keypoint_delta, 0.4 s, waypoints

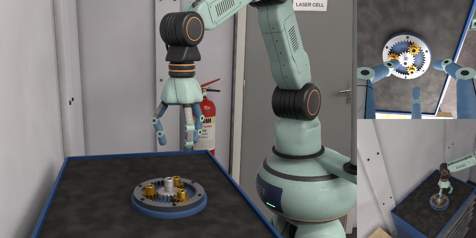R 8 226 786, 0 100 1, 97 0 -25, 70, tips 0 -44 147, 37 22 147, -37 21 147. Base. Camera 364, 0 22 98, 100 0 0

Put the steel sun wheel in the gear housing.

R516484514472501507530501493t500486499i514507499m486508499 B499500500
